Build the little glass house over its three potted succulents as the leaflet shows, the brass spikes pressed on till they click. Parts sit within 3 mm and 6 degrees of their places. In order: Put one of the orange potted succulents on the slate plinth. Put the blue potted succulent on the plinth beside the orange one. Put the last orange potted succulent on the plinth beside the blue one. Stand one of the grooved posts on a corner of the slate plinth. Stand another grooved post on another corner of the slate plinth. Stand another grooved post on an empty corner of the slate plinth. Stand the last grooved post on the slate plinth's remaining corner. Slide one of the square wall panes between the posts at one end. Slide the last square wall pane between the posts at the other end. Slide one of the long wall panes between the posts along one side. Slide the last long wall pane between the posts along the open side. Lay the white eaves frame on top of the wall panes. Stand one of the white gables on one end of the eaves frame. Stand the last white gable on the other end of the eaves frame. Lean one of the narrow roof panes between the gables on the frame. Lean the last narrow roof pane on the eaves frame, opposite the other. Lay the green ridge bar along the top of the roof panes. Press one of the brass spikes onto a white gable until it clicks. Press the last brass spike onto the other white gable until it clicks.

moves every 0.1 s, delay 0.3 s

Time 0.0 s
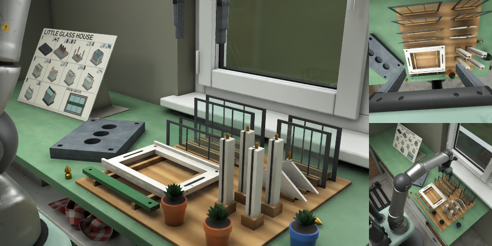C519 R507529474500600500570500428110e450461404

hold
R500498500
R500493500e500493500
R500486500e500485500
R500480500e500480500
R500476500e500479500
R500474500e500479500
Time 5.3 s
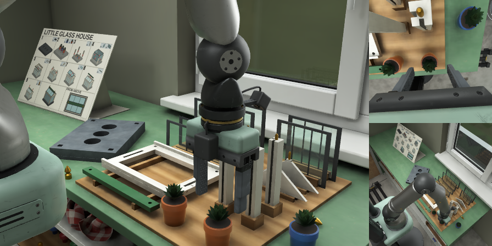C519 R514584400500600501570500429072e482441393

R500527501
R499527501
R499522500
R500514500
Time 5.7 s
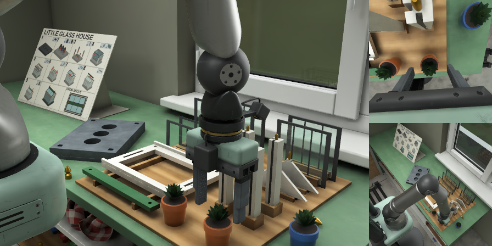C519 R514590400499600501570501429072e486444394

R500506500
hold
hold
R500500500500500500460
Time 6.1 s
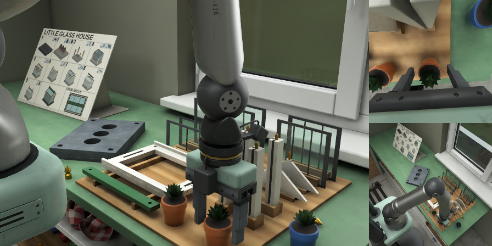C519 R513598400499600501570501429072e494451396

R500500500500500500460
R500500500500500500460
R500500500500500500490
R500500500500500500490
R500500500500500500490
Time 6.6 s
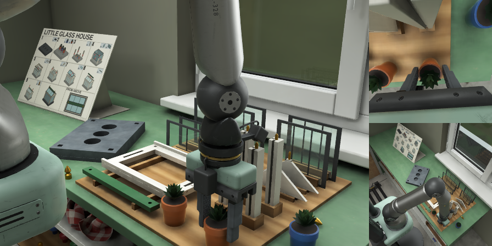C519 R513598400499600501570501429047e495452396

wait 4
R499489501
R498476503
R495467511
R493464518500499500500
R491470519
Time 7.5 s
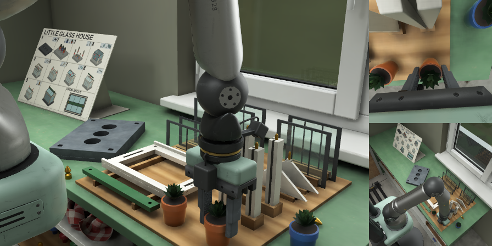C519 R513595401500600501570501429046e493450395

R490479518500499500500
R492484517500498500500
R492486517
R491489518500499500500
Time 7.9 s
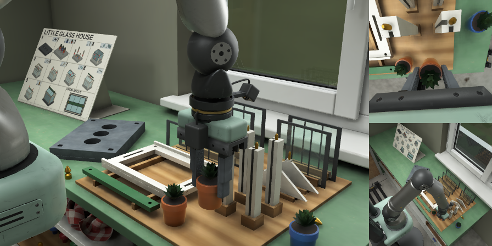C519 R510581408500600501571500429046e479439397

R489493522500498501500
R484496533500497501500
R479499544500497500500
R475501550500497500500
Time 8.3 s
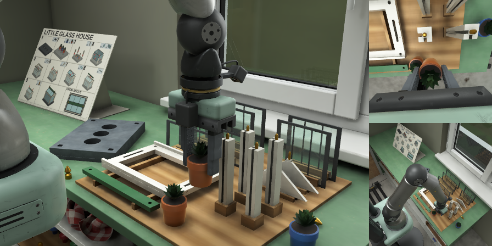C519 R506576416500600500572500431046e471435400

R475502552500497500500
R475503553501496500500
R474504553501496500500
R474505552501496500500
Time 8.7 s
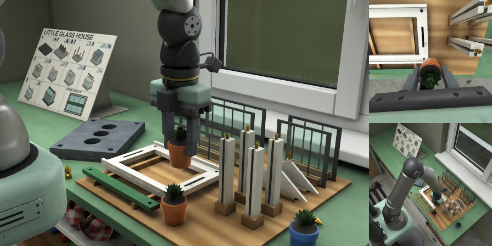C519 R496575435499600500575500434046e466435410

R474505552500496500500
R474505552500497500500
R474505552501497500500
R474506552501496500500
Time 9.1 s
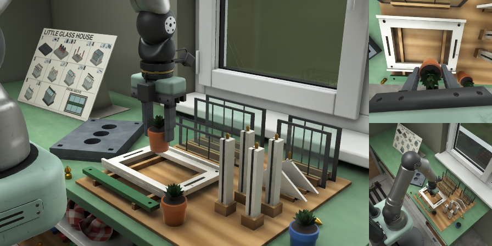C519 R486577456500600500579500438046e460438423

R474505552500496500500
R474505552500496500500
R474505552501496500500
R474506552501497500500
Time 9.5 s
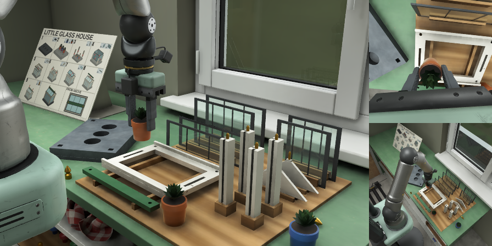C519 R474580479500600501582500443046e454444436

R474506553500497500500
R474506553500496500500
R474506552501496500500
R477505547501497500500
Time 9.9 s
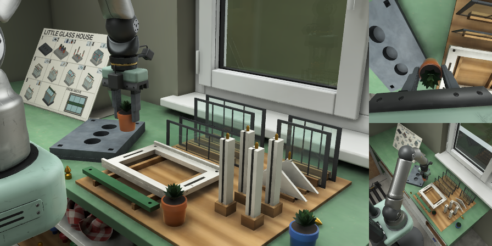C519 R461582505500600500585500448046e447452449

R480504541501497500500
R484505535501497500500
R486507528
R490512520500499500500
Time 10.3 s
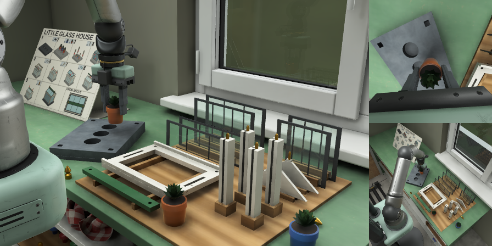C519 R451585524500600500588500452046e441464460

R493514512
R497509506
hold
R500500500
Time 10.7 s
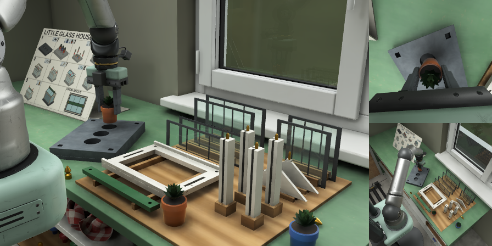C519 R444589538500600500589500455046e438474466

hold
hold
R500502500501499500500
R499504500
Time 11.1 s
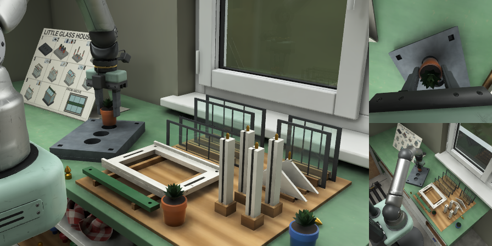C519 R444591539500600500589500455046e437476468

R500505499
R500506500
R500506500
R500505500
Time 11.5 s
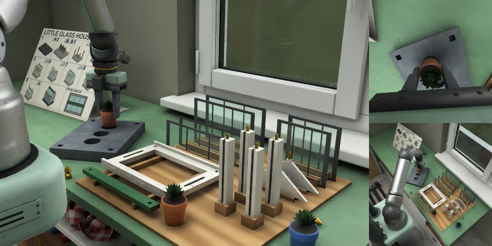C519 R444592539500600501590501456046e437476468

R500505500
R500505501
R500505500
R500505500
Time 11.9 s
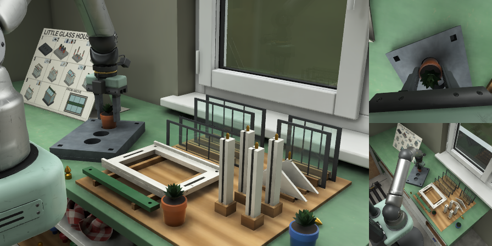C519 R444594538500600501590501456046e438478469

R500506500
R500506500
hold
hold
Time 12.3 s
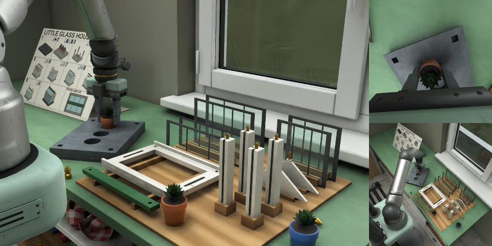C519 R444597539500600501590501456046e438479469

R500501499500500500518
hold
hold
hold
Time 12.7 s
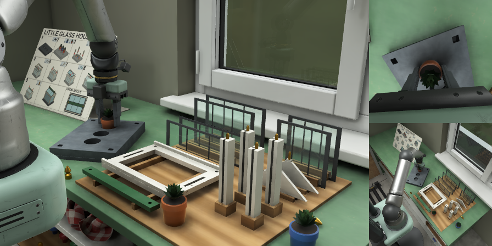C519 R444598539500600501590501456046e438480470

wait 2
R500489500
R501476500
R501467498
R503464496
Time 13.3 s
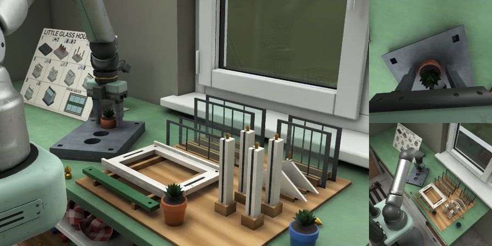C519 R444598538500600501590501456064e438480470

R510466486
R518471476500500500504
R526480466
R531488459499500500500
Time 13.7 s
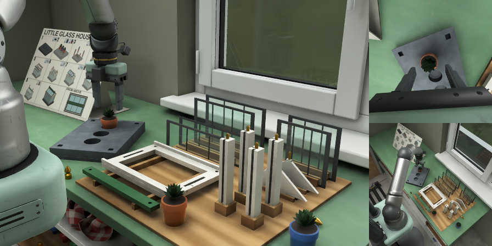C519 R445583537500600502590501456064e438471465

R535491455
R535491454
R535491454
R535491454
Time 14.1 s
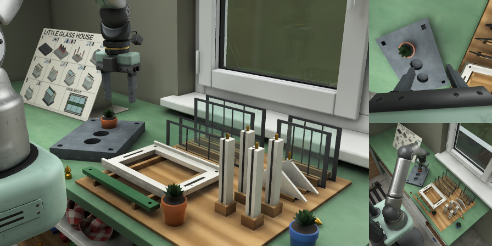C519 R457575521500600501590501456068e443458455

R535491453
R536491453
R536491454
R535490453499500500505
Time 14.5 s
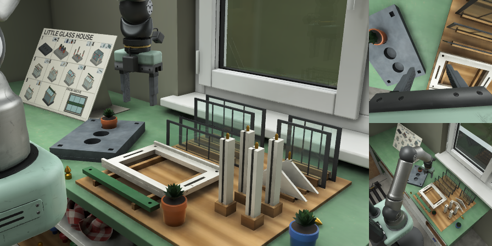C519 R473571500500600501590501456068e451448443

R535490453
R535491453
R535492452
R535492451
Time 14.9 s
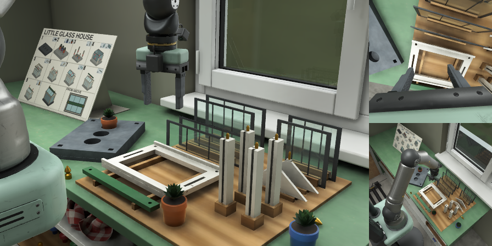C519 R487567482500600501590501456073e458441430

R535492452
R535493453500500500503
R536494453
R536496453499499500495
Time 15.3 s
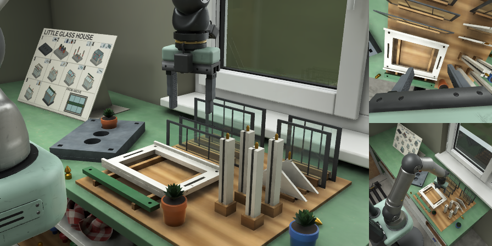C519 R504563458500600501590501456073e463436417

R536497453
R536499453
R535500453
R535500454
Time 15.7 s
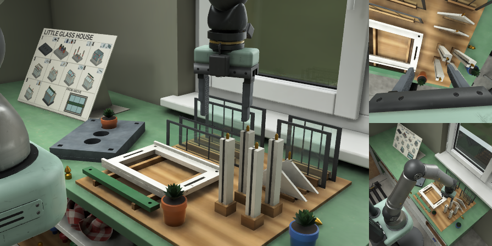C519 R518561440500600501590501456072e468435407

R535500454
R534502455
R529506461
R521512470
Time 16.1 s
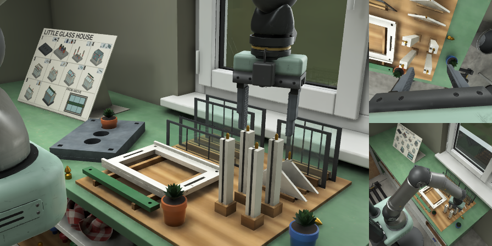C519 R536560417499600500590501457071e475437399

R513521482
R507530490
R503537496
R500539499
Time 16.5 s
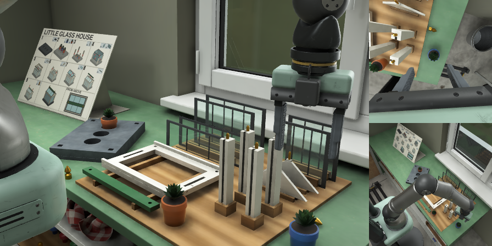C519 R548565401499600501590501457071e484442392

R499534500
R500526500
R500514500
hold
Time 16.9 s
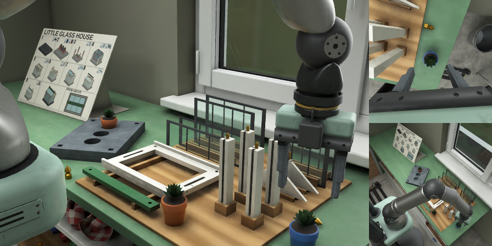C519 R549579400499600500590501457071e493450392

hold
hold
R501510500
R501521500
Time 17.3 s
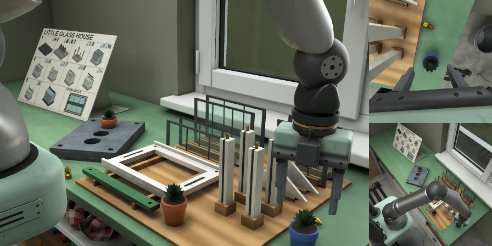C519 R549586400500600500590500457071e497454393

R500527500
R500527500
R500521499
R501514500
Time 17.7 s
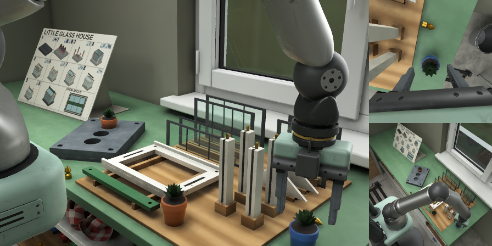C519 R549592400500600500590501457071e500457393

R500506500
hold
hold
R500500500500500500460
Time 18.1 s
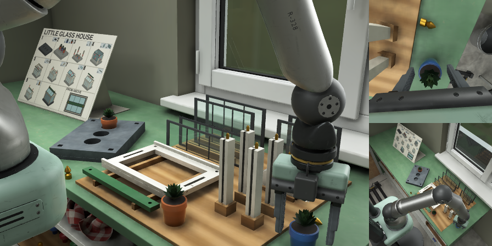C519 R549600400499600500590501456071e505463393

R500500500500500500460
R500500500500500500460
R500500500500500500490
R500500500500500500490
R500500500500500500490
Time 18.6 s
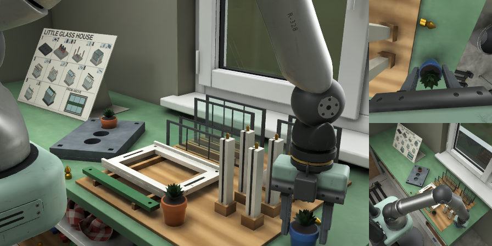C519 R549600400500600500590500457047e505463393

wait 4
R500488500
R500476500
R499466501
R497460503
R493455508
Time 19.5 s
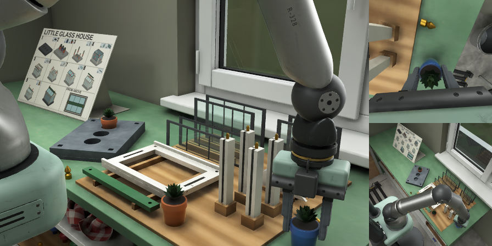C519 R549598400500600500590500457046e504462393

R490453512
R488456514
R487461514
R489469513
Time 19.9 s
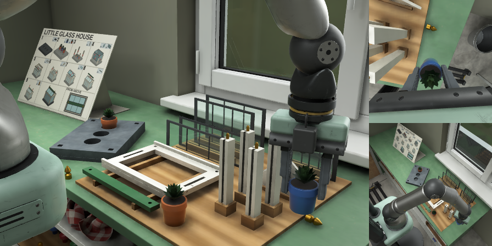C519 R547578402500600500590500457046e494450393

R491476511
R492479510
R491479510
R489482513
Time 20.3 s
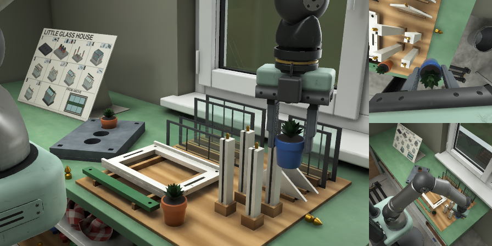C519 R542562408500600500590500456046e481440394

R485487518
R477493527
R468498537
R463501543
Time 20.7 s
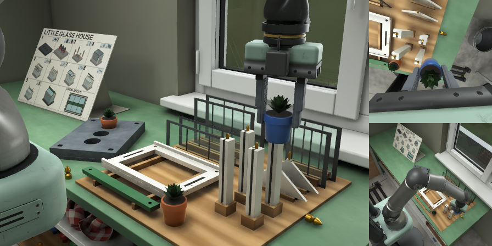C519 R537554413500600500590500456046e474435395

R461501545
R460503546
R460505547
R461507547
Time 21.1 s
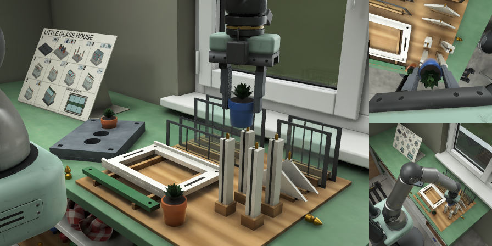C519 R523553430500600500590500456046e466432399

R461509546
R460510545
R460509545501501500500
R461509546
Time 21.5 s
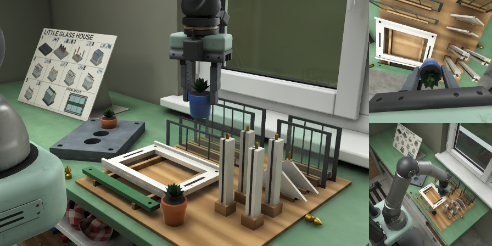C519 R505556450500600500590500456046e460432407

R461510546
R461510546
R462510546
R462510546e486513532
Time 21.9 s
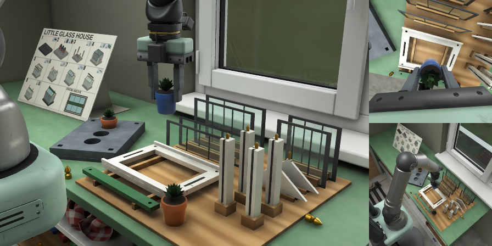C519 R487560470500600501590500455046e456434417

R461509546
R461509546
R462510545
R461510545
